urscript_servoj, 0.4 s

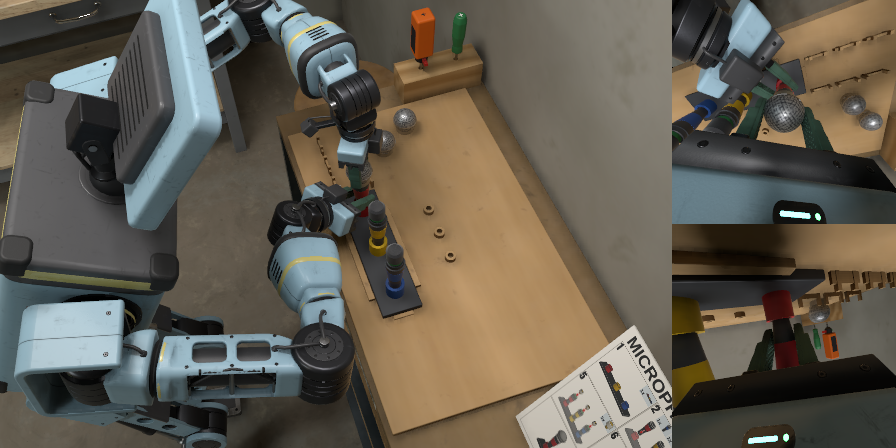R joints 108 9 -102 108 13 -62 86, 503 144 77, 69 56 -46, -63 78 -1, 28. L joints 129 33 -93 100 -80 92 -133, 501 143 160, 1 1 -100, 33 94 1, 49. Torso joints 406. Base. Camera 430 -739 1291, 1 56 -83, 99 -11 -6
servoj([1.8846, 0.1497, -1.7855, 1.8911, 0.2250, -1.0752, 1.5034]) # right
rq_move(191) # right
servoj([2.2570, 0.5839, -1.6231, 1.7462, -1.3880, 1.6126, -2.3223]) # left
rq_move(142) # left
set_torso([0.406])
set_base([0.000, 0.000, 0.0000])

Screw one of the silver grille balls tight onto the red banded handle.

servoj([1.8908, 0.1475, -1.7838, 1.8875, 0.2344, -1.0739, 1.4978]) # right
rq_move(214) # right
servoj([2.2445, 0.5830, -1.6050, 1.7459, -1.3917, 1.6260, -2.8204]) # left
rq_move(109) # left
set_torso([0.405])
